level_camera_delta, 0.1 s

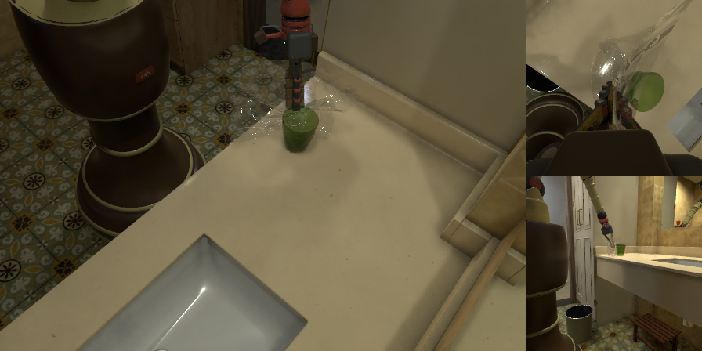R 104 757 772, 7 94 -34, 15 -34 -93, 1. Camera 1623, 3 81 59, 100 -3 0

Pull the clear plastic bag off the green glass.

R501496502491500498499
